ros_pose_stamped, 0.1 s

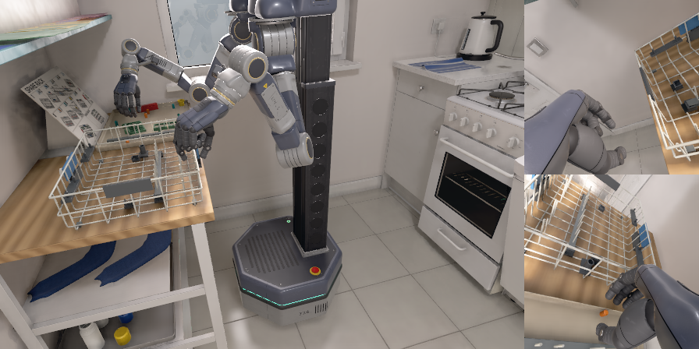R 533 -169 950, 0 0 -100, 32 95 0, 36, tips 15 21 124, 21 72 125, 4 72 126, -13 73 122, -28 75 109. L 344 421 1007, 17 0 -98, -95 -26 -17, 17, tips 15 -24 124, 15 -69 125, 6 -43 75, -10 -41 66, -21 -40 59. Base. Camera 339 1112 1328, -19 -85 -50, -97 25 -6
right_pose: {position: {x: 0.5335, y: -0.1687, z: 0.9502}, orientation: {x: -0.161, y: -0.987, z: -0.002, w: 0.002}}
right_gripper: {position: 0.0359}
right_thumb: {thumb_x: 0.0152, thumb_y: 0.0213, thumb_z: 0.1243}
right_index: {index_x: 0.0213, index_y: 0.0723, index_z: 0.1254}
right_middle: {middle_x: 0.0044, middle_y: 0.0721, middle_z: 0.1255}
right_ring: {ring_x: -0.0127, ring_y: 0.0725, ring_z: 0.1217}
right_little: {little_x: -0.0280, little_y: 0.0748, little_z: 0.1095}
left_pose: {position: {x: 0.3442, y: 0.4206, z: 1.0074}, orientation: {x: -0.790, y: 0.607, z: -0.070, w: 0.052}}
left_gripper: {position: 0.0170}
left_thumb: {thumb_x: 0.0150, thumb_y: -0.0242, thumb_z: 0.1241}
left_index: {index_x: 0.0151, index_y: -0.0691, index_z: 0.1250}
left_middle: {middle_x: 0.0059, middle_y: -0.0433, middle_z: 0.0745}
left_ring: {ring_x: -0.0100, ring_y: -0.0405, ring_z: 0.0664}
left_little: {little_x: -0.0210, little_y: -0.0395, little_z: 0.0595}
base: {forward: 0.0000, left: 0.0000, turn_left: 0.000}

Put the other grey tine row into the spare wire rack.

right_pose: {position: {x: 0.5327, y: -0.1944, z: 0.9336}, orientation: {x: -0.092, y: -0.996, z: 0.003, w: 0.001}}
right_thumb: {thumb_x: 0.0150, thumb_y: 0.0214, thumb_z: 0.1243}
right_index: {index_x: 0.0205, index_y: 0.0719, index_z: 0.1253}
right_middle: {middle_x: 0.0044, middle_y: 0.0720, middle_z: 0.1256}
right_ring: {ring_x: -0.0127, ring_y: 0.0727, ring_z: 0.1217}
right_little: {little_x: -0.0279, little_y: 0.0750, little_z: 0.1095}
left_pose: {position: {x: 0.3442, y: 0.4205, z: 1.0075}, orientation: {x: -0.790, y: 0.607, z: -0.069, w: 0.052}}
left_thumb: {thumb_x: 0.0148, thumb_y: -0.0241, thumb_z: 0.1239}
left_index: {index_x: 0.0151, index_y: -0.0692, index_z: 0.1250}
left_middle: {middle_x: 0.0059, middle_y: -0.0441, middle_z: 0.0753}
left_ring: {ring_x: -0.0100, ring_y: -0.0406, ring_z: 0.0663}
left_little: {little_x: -0.0209, little_y: -0.0395, little_z: 0.0595}
base: {forward: 0.0001, left: 0.0000, turn_left: 0.000}
